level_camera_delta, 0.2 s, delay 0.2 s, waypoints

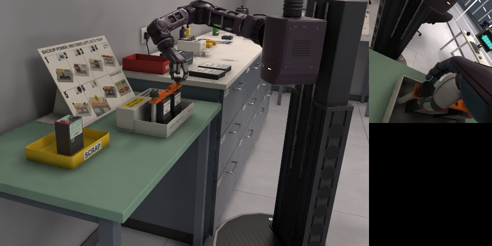R -13 337 1381, 0 100 0, 79 -1 -62, 35, tips 13 15 104, 20 63 105, 5 63 106, -8 34 56, -17 33 50. Base. Camera 484, 1 35 94, 100 -4 0

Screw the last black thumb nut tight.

R499499501500480501501t500500500i500500500m500501500r500500500l500500500 B500499500
